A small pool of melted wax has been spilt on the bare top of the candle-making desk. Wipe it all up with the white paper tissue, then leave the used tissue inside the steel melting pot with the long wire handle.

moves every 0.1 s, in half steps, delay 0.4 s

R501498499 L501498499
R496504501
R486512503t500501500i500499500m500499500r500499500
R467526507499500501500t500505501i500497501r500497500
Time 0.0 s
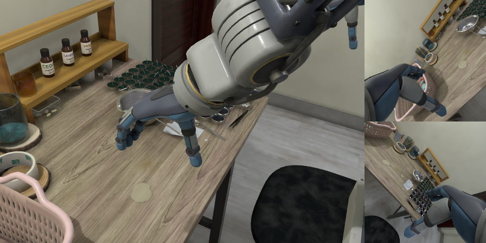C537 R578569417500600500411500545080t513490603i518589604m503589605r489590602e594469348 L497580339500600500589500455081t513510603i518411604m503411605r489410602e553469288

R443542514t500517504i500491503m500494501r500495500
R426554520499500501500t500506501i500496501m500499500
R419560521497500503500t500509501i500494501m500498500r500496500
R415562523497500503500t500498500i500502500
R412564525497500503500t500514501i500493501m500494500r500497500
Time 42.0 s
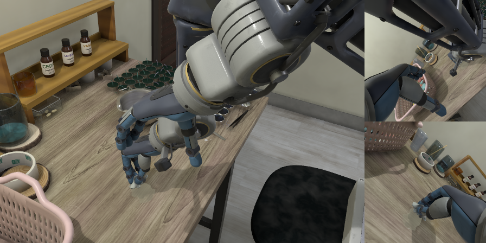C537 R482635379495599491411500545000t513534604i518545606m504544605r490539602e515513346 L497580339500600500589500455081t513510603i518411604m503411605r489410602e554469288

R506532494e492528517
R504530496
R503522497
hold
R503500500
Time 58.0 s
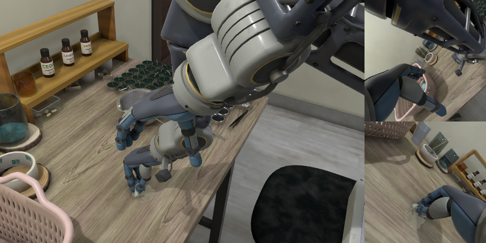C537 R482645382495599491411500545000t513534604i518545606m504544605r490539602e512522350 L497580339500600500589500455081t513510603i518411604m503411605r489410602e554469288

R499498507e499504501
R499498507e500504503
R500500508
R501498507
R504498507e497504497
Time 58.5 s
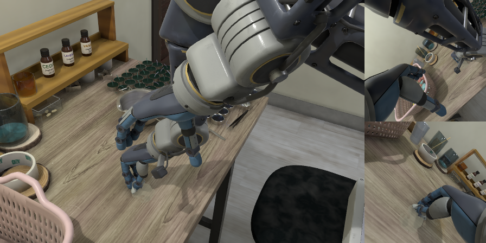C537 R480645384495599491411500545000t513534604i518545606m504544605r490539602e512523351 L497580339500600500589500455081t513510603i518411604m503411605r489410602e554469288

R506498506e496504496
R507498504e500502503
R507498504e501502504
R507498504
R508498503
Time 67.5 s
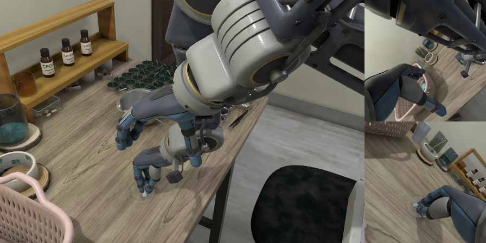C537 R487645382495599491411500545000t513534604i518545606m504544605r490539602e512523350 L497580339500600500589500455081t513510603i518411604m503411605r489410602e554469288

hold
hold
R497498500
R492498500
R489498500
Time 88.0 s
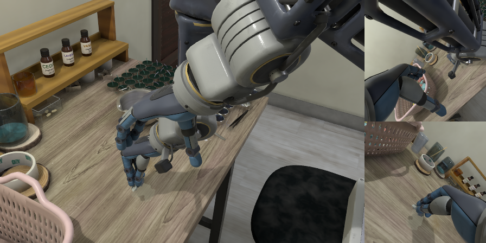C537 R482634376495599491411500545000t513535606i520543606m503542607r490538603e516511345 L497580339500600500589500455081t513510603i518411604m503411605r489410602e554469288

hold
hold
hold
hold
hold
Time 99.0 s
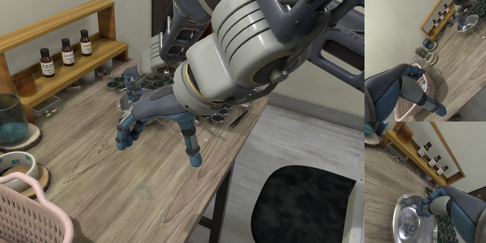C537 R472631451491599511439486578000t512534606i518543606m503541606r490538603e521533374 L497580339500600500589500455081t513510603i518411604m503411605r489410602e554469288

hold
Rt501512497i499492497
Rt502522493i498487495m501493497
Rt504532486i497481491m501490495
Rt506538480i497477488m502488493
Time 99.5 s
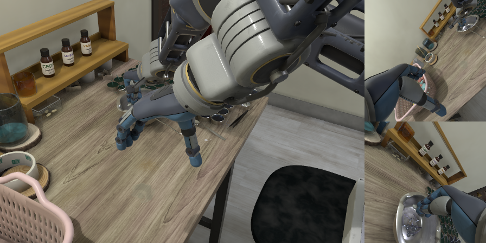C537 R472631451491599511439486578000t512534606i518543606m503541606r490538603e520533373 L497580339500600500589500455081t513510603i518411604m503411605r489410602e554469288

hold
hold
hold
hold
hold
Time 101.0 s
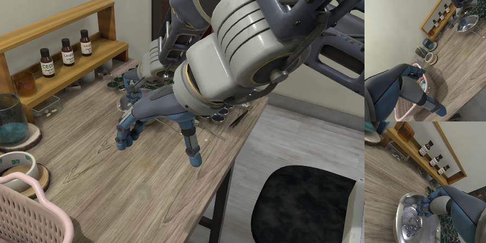C537 R472631451491599511439486578000t512536606i518544606m502540606r490538603e520533374 L497580339500600500589500455081t513510603i518411604m503411605r489410602e554469288

hold
hold
hold
hold
hold
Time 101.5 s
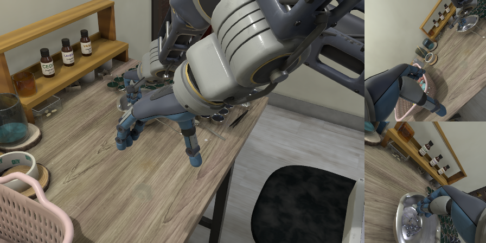C537 R472631451491599511439486578000t512536606i519544606m502540606r490538603e520533374 L497580339500600500589500455081t513510603i518411604m503411605r489410602e554469288

hold
hold
hold
hold
hold
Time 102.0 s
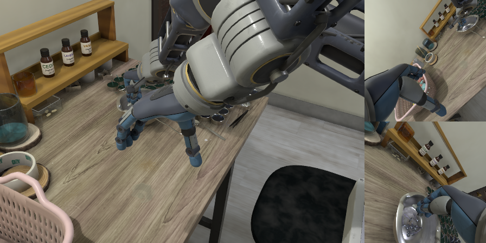C537 R472631451491599511439486578000t512536606i519544606m502540606r490538603e520533374 L497580339500600500589500455081t513510603i518411604m503411605r489410602e554469288

hold
hold
hold
hold
hold
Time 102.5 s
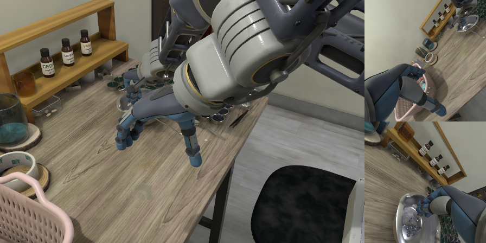C537 R472631451491599511439486578000t512536606i519544606m502540606r490538603e520533374 L497580339500600500589500455081t513510603i518411604m503411605r489410602e554469288

hold
hold
hold
hold
hold
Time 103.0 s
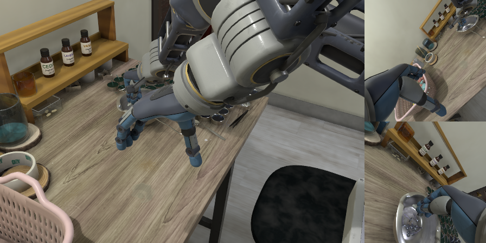C537 R472631451491599511439486578000t512536606i519544606m502540606r490538603e520533374 L497580339500600500589500455081t513510603i518411604m503411605r489410602e554469288

hold
hold
hold
hold
hold
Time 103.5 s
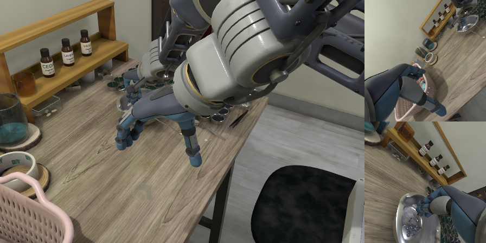C537 R472631451491599511439486578000t512536606i519544606m502540606r490538603e520533374 L497580339500600500589500455081t513510603i518411604m503411605r489410602e554469288

hold
hold
hold
hold
R503484497t504534484i497479490m502490495
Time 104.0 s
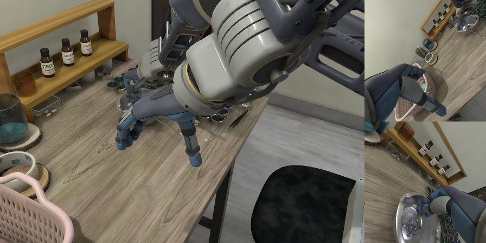C537 R472631451491599511439486578000t512536606i519544606m502540606r490538603e520533374 L497580339500600500589500455081t513510603i518411604m503411605r489410602e554469288

R504468496t503527488i497483492m502492495
R506448489t502523491i498485493m501493496
R508434475500498500500t502520493i498487495m500494497
R514446449496488499500t501517494i498488495m501494497
R518470428492476497500t501515496i498489496m502495498
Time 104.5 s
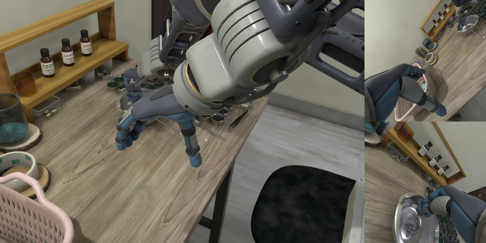C537 R472629451491599511439486578000t513535606i518543606m503541606r490538603e521532373 L497580339500600500589500455081t513510603i518411604m503411605r489410602e554469288

R526488412489472497500t501514496
R528496401487470496500t501513496i498490496m500495497e521450484
R530500397487470496500t501513497i499491497m500496498e520456486
R530502397487470499500t501512497e516462484
R524508400487470499500
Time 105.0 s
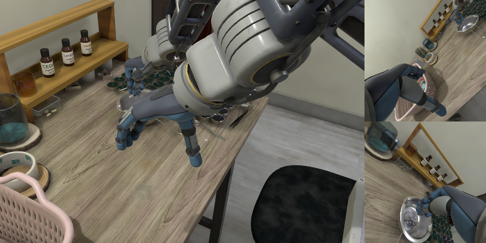C537 R476618435491599505428490569000t513535606i518544606m504541607r490538603e525514367 L497580339500600500589500455081t513510603i518411604m503411605r489410602e554469288

R517516407489472497500
R510532411493484496500
R504548417t501511497
R497558424
R494558432
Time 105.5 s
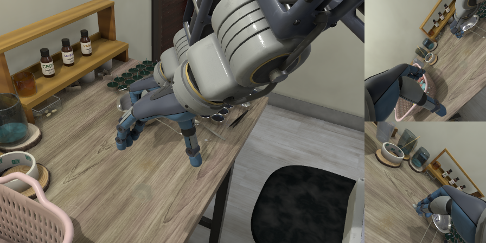C537 R482619410494600493413498549000t512535606i518544606m503541607r490538603e528506363 L497580339500600500589500455081t513510603i518411604m503411605r489410602e554469288

R494552446e465540470
R496542462
R499536476
R499534487e487530504
R499530496e493526513
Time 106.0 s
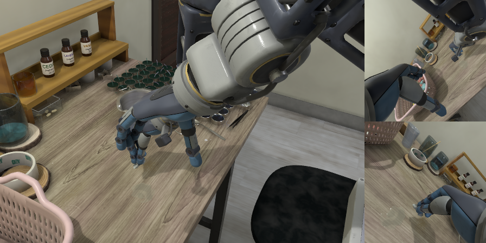C537 R481633389496599491411500545000t512535606i518544606m503541607r490538603e518513352 L497580339500600500589500455081t513510603i518411604m503411605r489410602e554469288

R501524499i500492497
R501512499
Ri499492497
hold
hold
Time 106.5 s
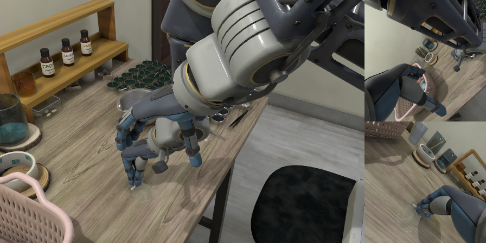C537 R481643385496599491411500545000t512535606i518544606m503541607r490538603e513521350 L497580339500600500589500455081t513510603i518411604m503411605r489410602e554469288

R503500500
R503502500
hold
hold
hold
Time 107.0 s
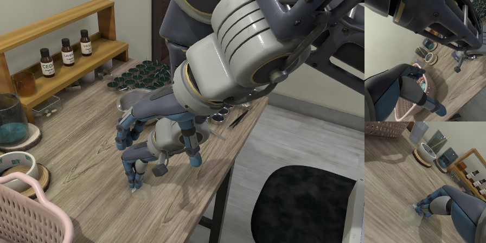C537 R481644385496599491411500545000t513534606i519543606m503541607r490538603e512523351 L497580339500600500589500455081t513510603i518411604m503411605r489410602e554469288

hold
hold
R503500500
hold
R501500501
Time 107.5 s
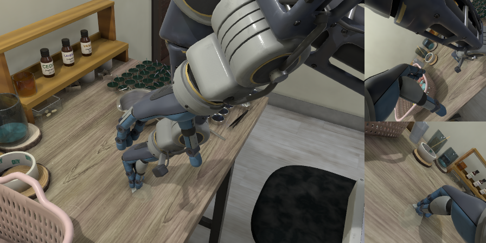C537 R481645385496599491411500545000t513534606i519543606m503541607r490538603e512523351 L497580339500600500589500455081t513510603i518411604m503411605r489410602e554469288

hold
hold
R504490499
R506482497
R510486496
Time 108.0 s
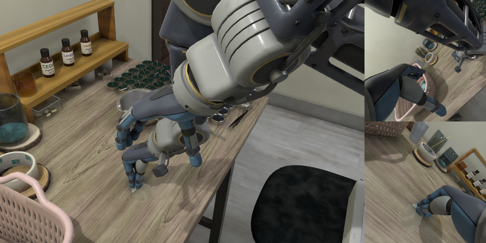C537 R481645385496599491411500545000t513534606i519543606m503541607r490538603e512523351 L497580339500600500589500455081t513510603i518411604m503411605r489410602e554469288

R514498494
R510508496
R504512496
hold
R501500499
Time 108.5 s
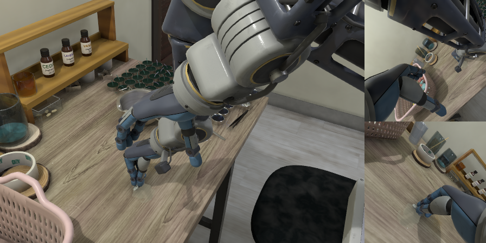C537 R482643385496599491411500545000t513534606i519543606m503541607r490538603e513521350 L497580339500600500589500455081t513510603i518411604m503411605r489410602e554469288

hold
R501500499
hold
hold
R501502499
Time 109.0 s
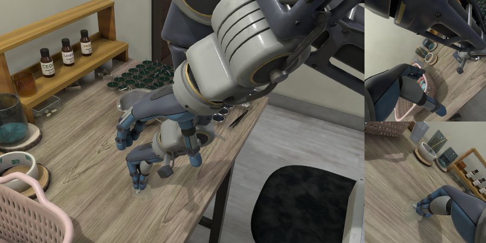C537 R483645384496599491411500545000t513534606i519543606m503541607r490538603e512523350 L497580339500600500589500455081t513510603i518411604m503411605r489410602e554469288

hold
hold
R501500499
R503490497
R506480494
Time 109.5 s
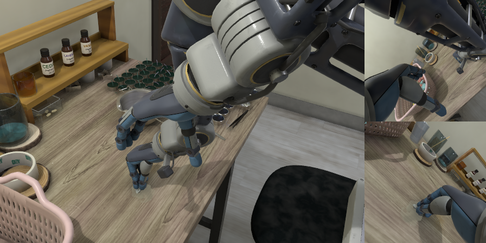C537 R483645384496599491411500545000t513534606i519543606m503541606r490538603e512523350 L497580339500600500589500455081t513510603i518411604m503411605r489410602e554469288

R508486492e508484506
R511500489e506496511
R508508492
R506512494
R503508497
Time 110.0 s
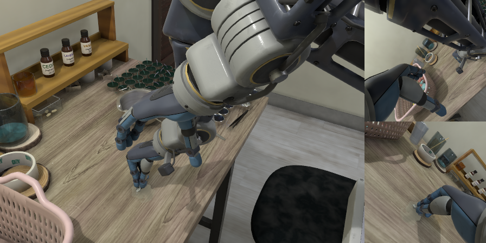C537 R484642384496599491411500545000t513534606i519543606m503541607r490538603e513521349 L497580339500600500589500455081t513510603i518411604m503411605r489410602e554469288

hold
hold
R501500499
hold
hold
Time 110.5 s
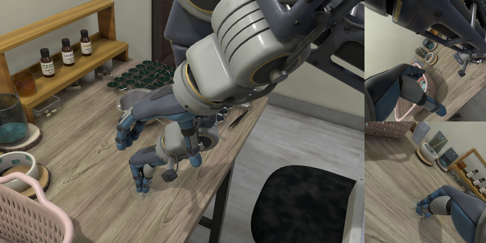C537 R485645382496599491411500545000t513534606i519543606m503541607r490538603e513522350 L497580339500600500589500455081t513510603i518411604m503411605r489410602e554469288

R499500499
hold
hold
R501498499
R504490499
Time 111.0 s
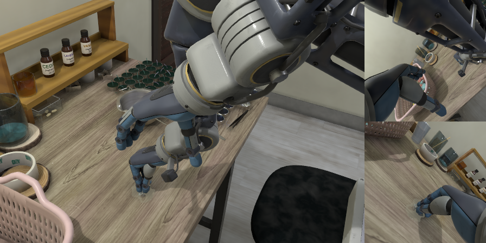C537 R485645382496599491411500545000t513534606i519543606m503541606r490538603e512522350 L497580339500600500589500455081t513510603i518411604m503411605r489410602e554469288

R506482497
R510486496
R514498494
hold
hold
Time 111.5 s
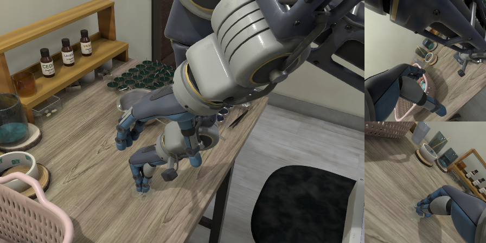C537 R485643382496599491411500545000t513534606i519543606m503541607r490538603e513521350 L497580339500600500589500455081t513510603i518411604m503411605r489410602e554469288

hold
R503506497
R503510497
R503508497
hold
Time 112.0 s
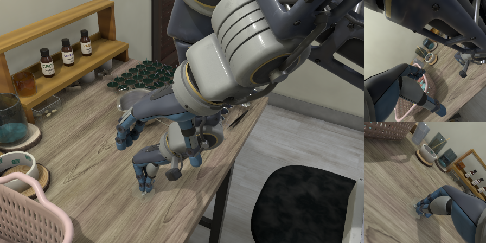C537 R487643381496599491411500545000t513534606i519543606m503541607r490538603e513520350 L497580339500600500589500455081t513510603i518411604m503411605r489410602e554469288

hold
hold
hold
hold
hold
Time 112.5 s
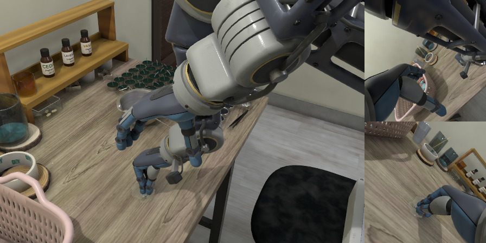C537 R487645381496599491411500545000t513534606i519543606m503541607r490538603e512522349 L497580339500600500589500455081t513510603i518411604m503411605r489410602e554469288

hold
hold
R501498499
R503488497
R503480494
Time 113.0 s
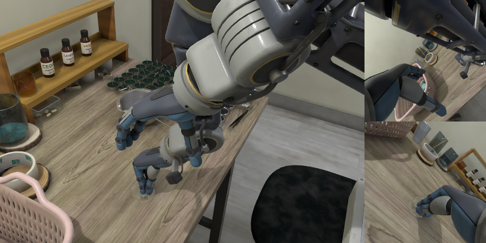C537 R487645381496599491411500545000t513534606i519543606m503541607r490538603e512522349 L497580339500600500589500455081t513510603i518411604m503411605r489410602e554469288

R506488489e507486504
R507500484e506496508
R506508489
R503512494
R501508499
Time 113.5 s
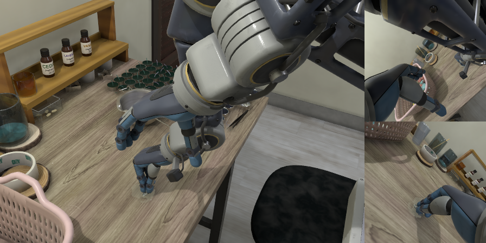C537 R487643380496599491411500545000t513534606i519543606m503541607r490538603e513520349 L497580339500600500589500455081t513510603i518411604m503411605r489410602e554469288

hold
hold
R500500500
hold
R501500499
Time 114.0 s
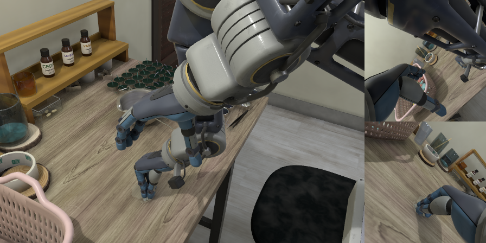C537 R488645378496599491411500545000t513534606i519543606m503541607r490538603e513521349 L497580339500600500589500455081t513510603i518411604m503411605r489410602e554469288

hold
hold
hold
R501498499
R500490500
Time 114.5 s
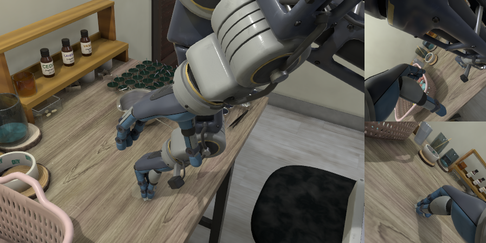C537 R488645378496599491411500545000t513534606i519543606m503541607r490538603e513521349 L497580339500600500589500455081t513510603i518411604m503411605r489410602e554470288

R500480503
R500468506e508478494
R500462511e507474484
R496460524e508478489
R491462537
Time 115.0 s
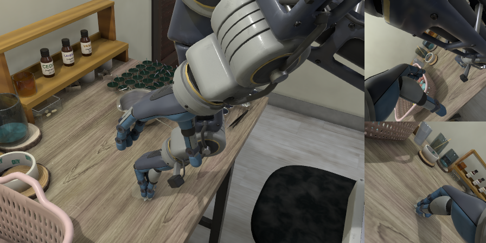C537 R488644378496599491411500545000t513534606i519543606m503541607r490538603e513521349 L497580339500600500589500455081t513510603i518411604m503411605r489410602e554470288

R487464544
R486468545
R489476537
R492482523
R497490511
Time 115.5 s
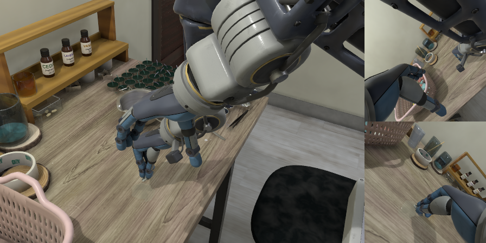C537 R486634385496599491411500546000t513534606i519543606m503541607r490538603e516514348 L497580339500600500589500455081t513510603i518411604m503411605r489410602e554469288

hold
hold
hold
R496510493t501515495i498491496m500496497
R486522486t501516495
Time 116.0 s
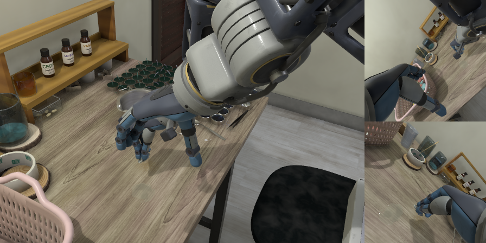C537 R484630392496599491411500545000t513534606i519543606m503541607r490538603e520510353 L497580339500600500589500455081t513510603i518411604m503411605r489410602e554469288

R476536479i499490496m501495497
R469546475
R476544479
R486534486e484534499
R496528493e494524514
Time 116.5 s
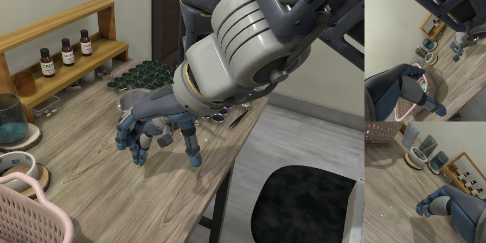C537 R481634390496599491411500545000t512534606i518543606m503541606r490538603e516515351 L497580339500600500589500455081t513510603i518411604m503411605r489410602e554469288

R501526496
R508516497
R511504494
R516502493
R517502492500500500500
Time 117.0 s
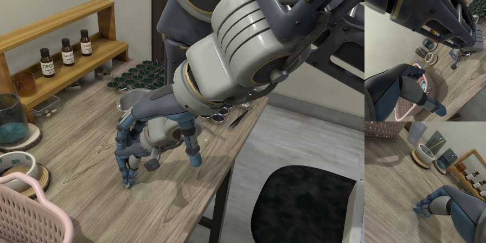C537 R477644387496599491411500545000t513534606i520542605m504541606r490538603e513522351 L497580339500600500589500455081t513510603i518411604m503411605r489410602e554469288

R517502492e503498506
R516502490e506496511
R517502492e503498506
R516502490
R516500490
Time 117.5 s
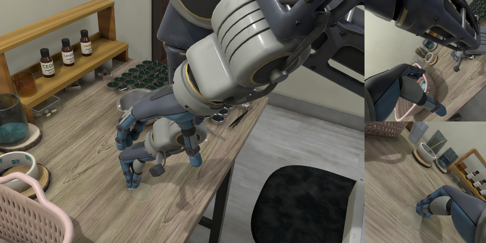C537 R479645385495599491411499545000t513534606i520542605m504541606r490538603e512524350 L497580339500600500589500455081t513510603i518411604m503411605r489410602e554469288

R516498490
R514488492
R516476490
R527480479e508478497
R538494470e506488500
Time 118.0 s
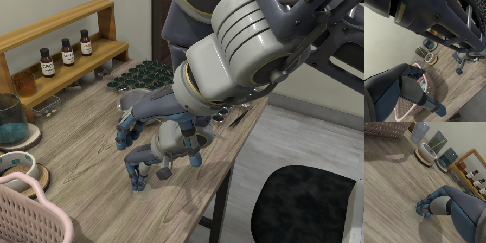C537 R483645383495599491411500545000t513534606i520542605m504541606r490538603e512523351 L497580339500600500589500455081t513510603i518411604m503411605r489410602e554469288

R533506476e500502503
R518514484e497512506
R506516497e497514511
R497512503e497512508
R493504504e496508499
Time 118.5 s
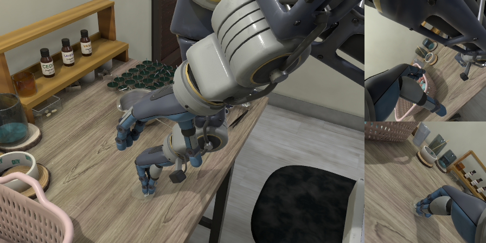C537 R490643378495599491411500545000t513534606i520542605m504541606r490538603e514519350 L497580339500600500589500455081t513510603i518411604m503411605r489410602e554469288

R490500504e494508492
R489500506e497506497
R487500507e499506501
R487500507e499504501
R487500507e499506501
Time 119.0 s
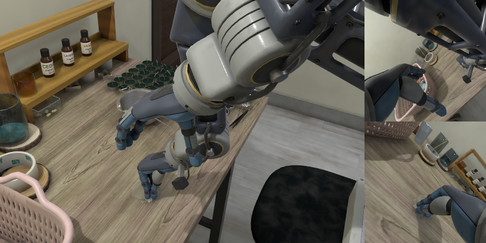C537 R489645378495599491411500545000t513534606i520542605m504540606r490538603e513521351 L497580339500600500589500455081t513510603i518411604m503411605r489410602e554469288

R490502507
R490498507
R493486507e501494496
R496472507e504482490
R500458508e511470492
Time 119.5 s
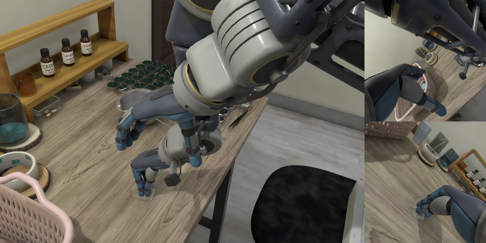C537 R486645380495599491411500545000t513534606i520542605m504540605r490538603e513522350 L497580339500600500589500455081t513510603i518411604m503411605r489410602e554469288

R499452516e518464499
R497452531e525464514
R497454545
R497462542
R500474528
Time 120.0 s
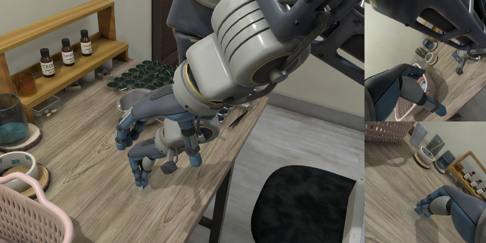C537 R484637383495599491411500545000t513534606i520542605m504540606r490538603e515516349 L497580339500600500589500455081t513510603i518411604m503411605r489410602e554469288

R501488513
hold
R501498499
hold
hold
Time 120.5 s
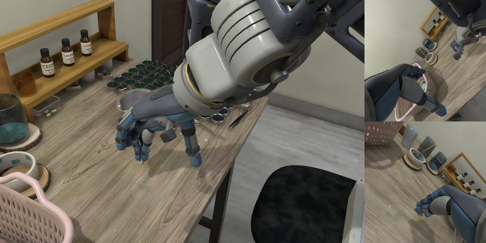C537 R484629392495599491411500545000t513534606i520542605m504540606r490538603e521510354 L497580339500600500589500455081t513510603i518411604m503411605r489410602e554470288

hold
hold
hold
hold
hold
